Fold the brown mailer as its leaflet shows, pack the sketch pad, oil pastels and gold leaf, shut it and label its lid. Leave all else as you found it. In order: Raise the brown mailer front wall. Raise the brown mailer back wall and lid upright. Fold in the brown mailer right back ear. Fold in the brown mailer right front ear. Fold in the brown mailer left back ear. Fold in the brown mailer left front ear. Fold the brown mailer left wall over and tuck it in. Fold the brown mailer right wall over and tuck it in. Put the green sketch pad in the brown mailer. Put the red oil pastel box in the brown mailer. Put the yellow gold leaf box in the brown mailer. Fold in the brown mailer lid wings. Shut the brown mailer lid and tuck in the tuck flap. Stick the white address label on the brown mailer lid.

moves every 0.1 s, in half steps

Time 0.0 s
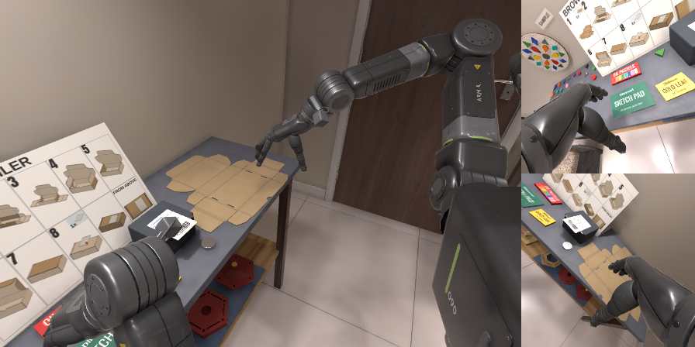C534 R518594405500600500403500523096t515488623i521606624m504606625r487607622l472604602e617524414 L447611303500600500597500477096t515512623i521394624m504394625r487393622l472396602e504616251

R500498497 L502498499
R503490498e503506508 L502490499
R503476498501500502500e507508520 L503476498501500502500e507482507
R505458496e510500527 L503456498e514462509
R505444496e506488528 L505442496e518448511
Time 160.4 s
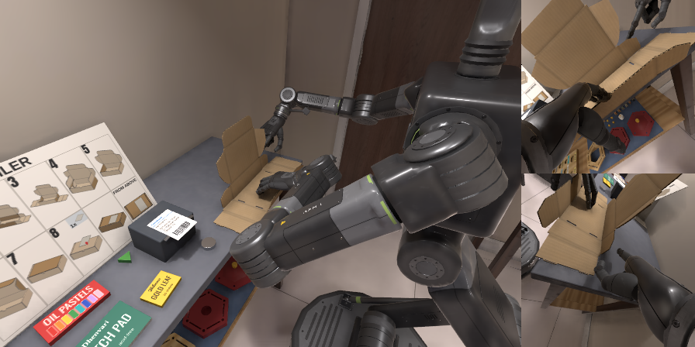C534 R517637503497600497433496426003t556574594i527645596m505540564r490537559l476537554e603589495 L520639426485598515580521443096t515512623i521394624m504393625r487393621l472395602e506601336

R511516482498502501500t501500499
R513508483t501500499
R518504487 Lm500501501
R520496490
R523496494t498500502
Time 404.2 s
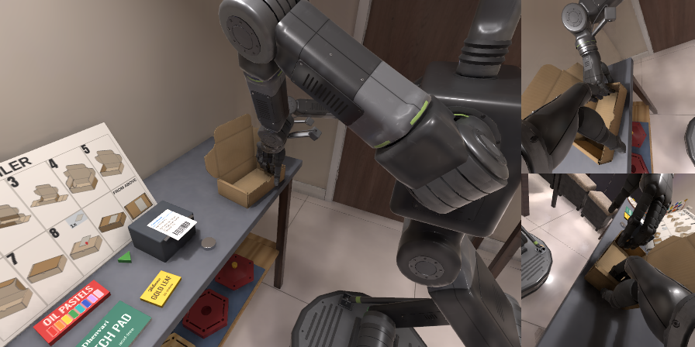C534 R516633462497600494454493412004t516540623i521560626m504559625r488558621l472555609e602589495 L517615430500600503507503400096t515512623i521394624m504393625r488393622l472396602e506505358

R486498508501488502500 L535492504503464500500e519492526
R487498507501488502500i499489497r500499500l501499500 L531494502503470500500
R491498504500490500500 L526494501502476499500e505504514
L516496498500486500500
hold
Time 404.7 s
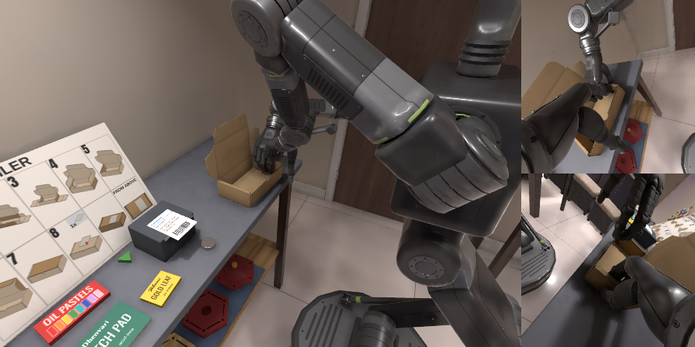C534 R514633464497600493461493408004t516540623i522560626m503559626r488558621l472555609e597588494 L523613431499600505529505404096t515512623i521394624m504393625r488393622l472396602e509504362

R500498497
hold
hold
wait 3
L499498496
hold
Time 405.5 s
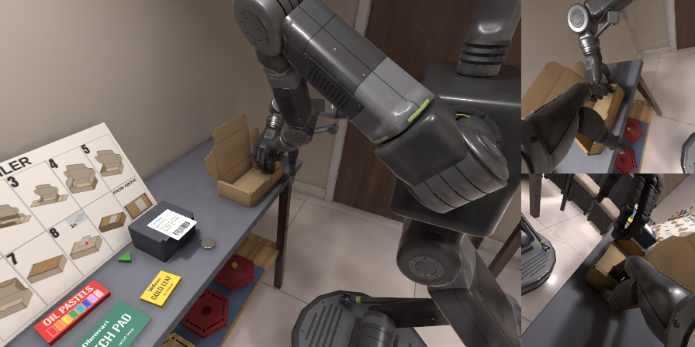C534 R513633464498600493461493408004t516540623i522560626m503559626r488557621l472555609e597588494 L523613431499600504530505405096t515512623i521394624m504393625r488393622l472396602e509504363

hold
hold
Lt507499501i500502501m500503500r500502500l500502501
Lt511497501m500509501r499508502l499507504
Rt497514494r500498499 Lt511487503i499500500m499509501r498509502l497508504
Lt510481503i500499499m498507501r496509502l498508504
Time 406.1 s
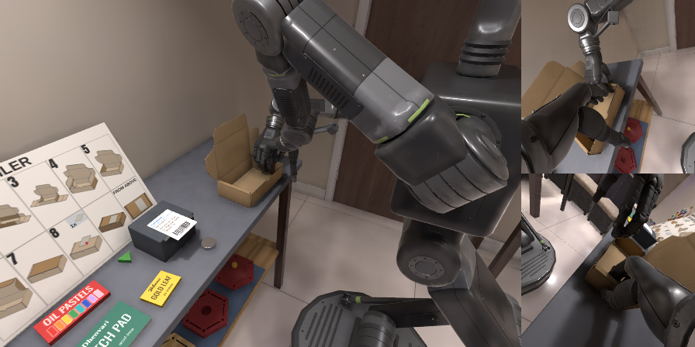C534 R513633464498600493461493408004t516540623i522560626m503559626r488557621l472555609e597588494 L523613431499600504530505405090t527504625i521395625m503402626r486402624l470403606e509504362

Lt507478502m499509500r497509501l498508503
Lt505478500m501509500r498509501l498508503
Lt504478499m502509500r499509501l498508503
Lt504479497m501509500r500509500l499508502
Lt503479495m501509499r501509500l499508502
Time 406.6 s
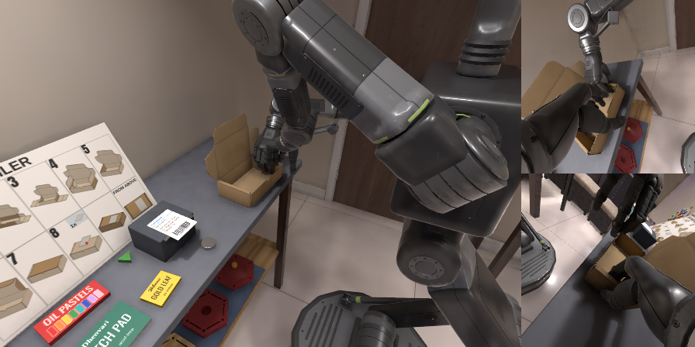C534 R513633464498600493461493408004t516540623i522560626m503559625r487557621l472555609e597588494 L523613431499600504530505405046t535469625i521399626m504416626r483417625l468417611e509504362

Lt503479494m500509499r501509500l499508502
Lt501480492m500509498r501509499l500508501
Ri499489496m501497499r500499500 Lt501481491m500508498r501509499l501508501
Lt500482490m500508498r502509499l502508501
Lt499484490m500508498r502508498l502507500e485512489
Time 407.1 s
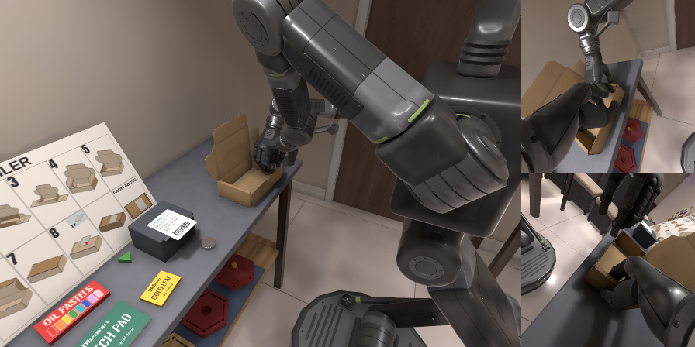C534 R513633464498600493461493408004t516540623i521560626m504559626r487557621l472555609e597588494 L523613431499600504530505405012t537440613i521399626m504429624r485430624l468428613e509504362

Lt499489491m500508497r501508498l503507500e464532474
Lt498493493m500508497r501508498l503507500e449550460
Lm500508497r501508497l503507499e443564455
Lm500507496r501508497l503507499e444572454
L502498499m501507496r501508497l503507499e446580453
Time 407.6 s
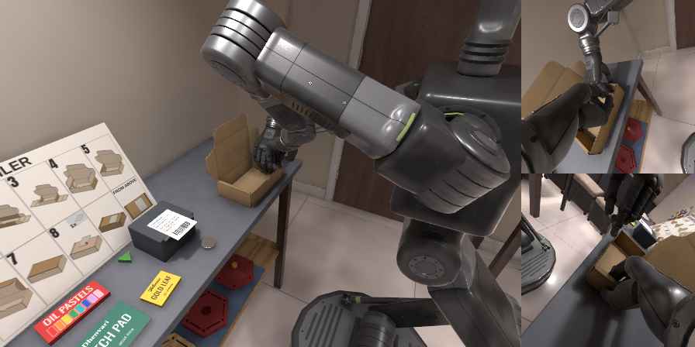C534 R513633464497600493461493408004t516539623i521559626m504558626r487557621l472555609e597588494 L523613431498600504530505405000t535428603i521399626m504443618r487444619l473441612e499515354

Lt499500500m501507496r501508496l502507498e452590454
Lm500507496r501507496l502507498e457596454
Lt499500501m500507496r501507496l503507498e464600457
Re500496500 L500496497502500499500m500506495r501507496l503507497e472604458
Lt499501502m500506495r501507495l503507497e480608462
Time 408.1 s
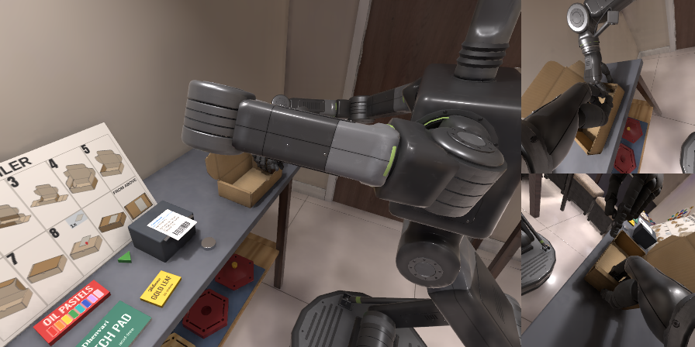C534 R513633464498600493461493408004t515539623i521559626m504558626r487557621l472555609e597589494 L524613431499600504530504405000t534428604i521399626m505454611r489457613l477453608e489538344

Lm500506495r501507495l503507497e489610468
Lm500506495r501506495l503506497e497616472
Lt500500501m500505494r501506495l503506497e506614478
Lm500505494r501506495e514610482
Lm500505494r501506494l502502498e515586489
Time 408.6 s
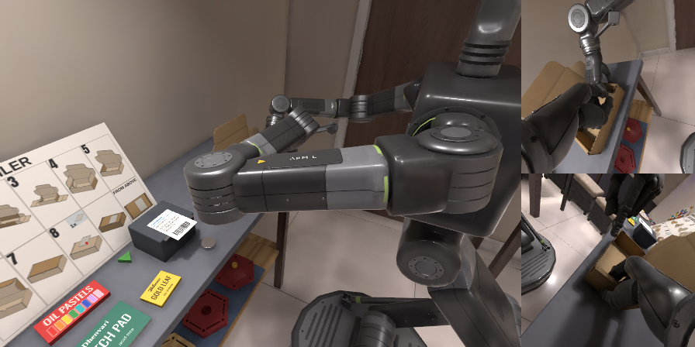C534 R513633464497600493461493408004t515539623i521559626m504558626r487557621l472555609e597588494 L523613431499600505530505405000t533429606i521399626m505463601r491467605l480462604e489564337

Lm500505494r501505494
Lm500504494r501505494l502500499
L502498499m500504494r500505494l502501498
Lt499500500m500504494r500505494
Lt500499497m500503494r500504494l503500499
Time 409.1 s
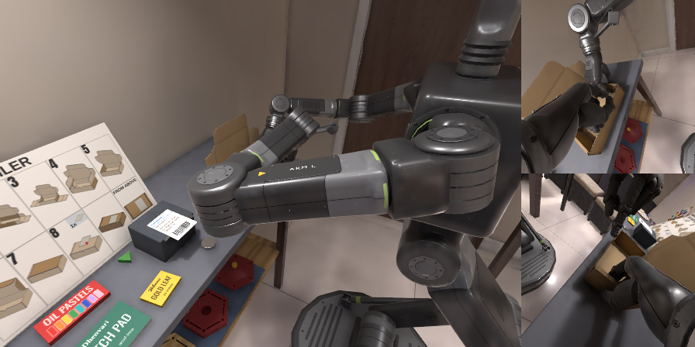C534 R513633464498600493461493408004t515539623i521559626m504558626r487557621l472555609e597588494 L523613431499600505530505405000t533429606i521399626m505470592r491474595l480465601e490569337

L500500500t506499496m501503491r501504491l504501497
L501502504t507499497m501502492
L500504510t506500498m500501494r500502493l504501497
L500506517t505500499m500499495r500500495l504500497
L498506521500502500500t504500499m500499496r500500495l504500497
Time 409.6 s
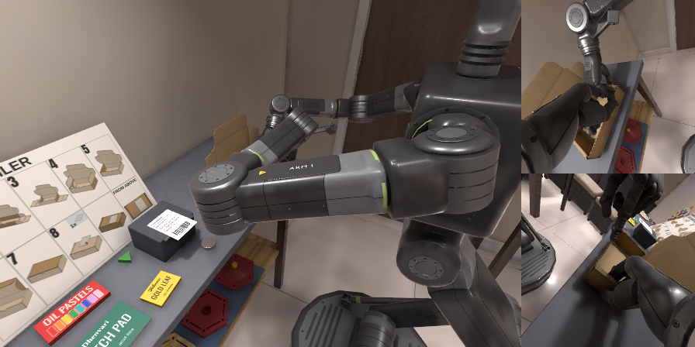C534 R513633464498600493461493408004t515539623i521559626m504558626r487557621l472555609e597588494 L523615434499600505530505405000t542428602i521398626m506472580r492477584l482468596e491570338

L499506523t503500499m500498496r500499495l504500497
L500506524t503500499m500498496r500499495l504501496
L500506524t502500499m500498496r500499495l504501496
L499508523498502501500t502500499m500498496r500499495l504501496
L500508520m500498496r500499495l504501496
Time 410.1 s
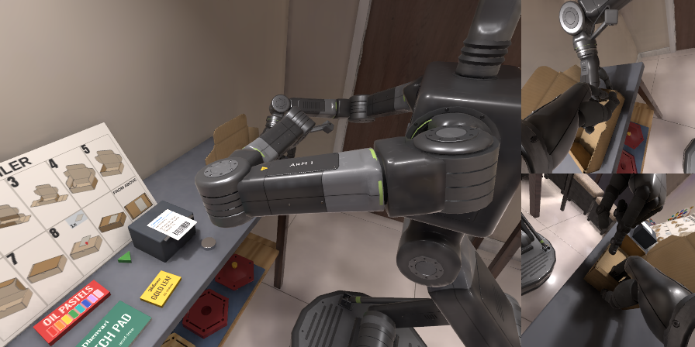C534 R513633464498600493461493408004t515539623i521559626m504558626r487557621l472555609e597588494 L523617440499600504528504404000t546428600i521398626m506468573r492475576l483470592e492571344

L498512518t501500499m500498496r499499495l504500496
L502514516t501500499m500497497r499498496l504500496
L501516512t501500499m500497497r499498496l504500496
L503514508t501500499m500497497r500498496l504500495
L501508504t501499500m500497497r500498496
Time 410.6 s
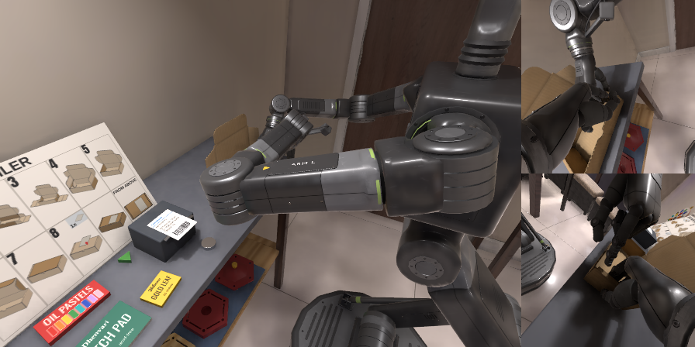C534 R513633464498600493461493408004t515539623i521559626m504558626r487557621l472555609e597588494 L523620443499600504528504404000t547428599i521398625m506464568r492471569l484471586e493573347

L501502502t501499500m500497497r500498496l504500495
Lt501500499m500497497r499498496l504501495
Lt501500500r499498496l504501495
Lt501500500r499497497l503500495
Lt501500500r499497497
